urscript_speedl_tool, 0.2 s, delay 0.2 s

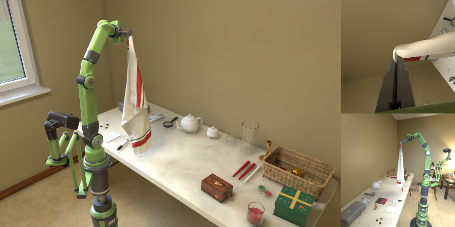R -244 338 1612, 32 37 87, 14 89 -43, 2. Camera 1153, 0 45 89, 100 0 0

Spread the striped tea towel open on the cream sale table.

speedl(in_tool([-0.107, -0.026, 0.002, 0.14, -0.68, 0.13]), a=5)
rq_move(244)
